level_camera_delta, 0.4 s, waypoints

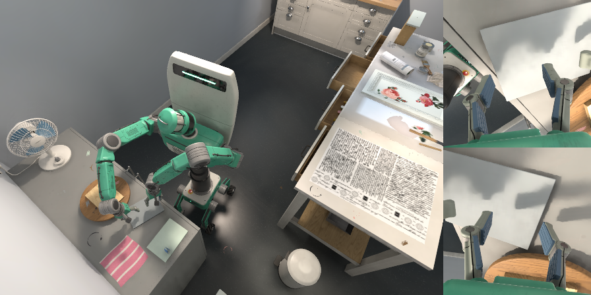R -523 1368 457, 20 97 14, -80 24 -55, 70. L -408 1368 537, -20 97 -13, -80 -24 -54, 70. Base. Camera 2320, 0 83 56, 100 0 0

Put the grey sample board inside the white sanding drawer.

R498529501499500501500 L499529501500499501500 B500500500
